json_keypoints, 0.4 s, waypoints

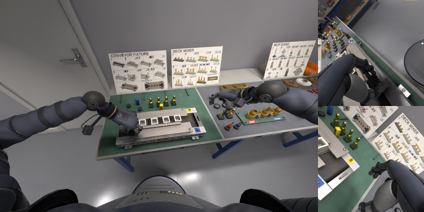R 476 -309 171, 0 0 -100, 91 42 0, 68, tips 15 5 124, 23 89 125, 7 88 126, -10 40 66, -21 39 60. L 360 133 127, 1 1 -100, 11 99 1, 27, tips 15 -26 124, 24 -67 125, 6 -68 125, -10 -42 56, -22 -41 51. Base. Head 0 50. Camera 127 -1 603, 64 0 -77, 0 -100 0
{"right": {"points": [475.7, -309.5, 290.5, 435.9, -327.7, 170.3, 516.1, -290.5, 170.7], "thumb": [15.4, 5.1, 124.3], "index": [23.3, 88.6, 125.4], "middle": [6.5, 88.4, 125.5], "ring": [-9.7, 40.3, 65.8], "little": [-21.4, 38.8, 59.6]}, "left": {"points": [359.5, 131.8, 246.6, 363.0, 155.8, 126.8, 357.7, 109.5, 126.4], "thumb": [15.4, -26.1, 124.2], "index": [24.3, -67.4, 125.4], "middle": [6.4, -67.9, 125.0], "ring": [-9.9, -42.4, 56.0], "little": [-21.8, -41.5, 50.6]}, "base": [0.0, 0.0, 0.000], "head": [0.000, 0.874]}

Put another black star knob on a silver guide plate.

{"right": {"points": [475.7, -309.1, 290.8, 436.2, -327.3, 170.6, 516.0, -290.2, 171.0], "thumb": [15.4, 5.3, 124.3], "index": [23.3, 88.6, 125.5], "middle": [6.5, 89.0, 125.5], "ring": [-9.8, 40.3, 65.6], "little": [-21.2, 38.8, 59.7]}, "left": {"points": [355.8, 130.3, 243.9, 358.5, 145.9, 123.9, 354.7, 114.4, 123.9], "thumb": [16.3, -41.0, 120.2], "index": [22.8, -59.1, 123.2], "middle": [6.1, -60.6, 122.4], "ring": [-10.0, -41.8, 56.2], "little": [-21.3, -41.1, 50.8]}}
